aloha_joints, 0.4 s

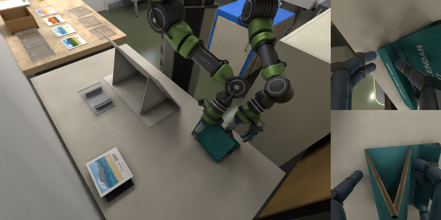R joints -40 8 65 -39 -87 -67, 425 -25 36, 1 -1 -100, -40 92 -1, 89, tips 0 -50 146, 12 56 146, -12 57 147. L joints -8 -1 77 44 -70 71, 477 96 48, 24 -4 -97, -14 -99 1, 32, tips 0 25 145, 12 -24 146, -12 -24 147. Torso joints 836. Base. Camera 770 -285 654, -61 14 -78, 17 98 5
[-0.131, -0.017, 1.350, 0.763, -1.215, 1.241, 0.26, 0.000, 0.025, 0.145, 0.012, -0.024, 0.146, -0.012, -0.024, 0.147, -0.695, 0.143, 1.142, -0.675, -1.526, -1.172, 0.70, 0.000, -0.050, 0.146, 0.012, 0.056, 0.146, -0.012, 0.057, 0.147, 0.836, 0.000, 0.000, 0.000]

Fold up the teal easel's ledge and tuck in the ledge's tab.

[-0.139, -0.010, 1.310, 0.772, -1.196, 1.213, 0.26, 0.000, 0.026, 0.146, 0.012, -0.025, 0.147, -0.012, -0.025, 0.147, -0.693, 0.150, 1.120, -0.674, -1.512, -1.161, 0.68, 0.000, -0.052, 0.145, 0.012, 0.051, 0.146, -0.012, 0.052, 0.147, 0.836, 0.000, 0.000, 0.000]
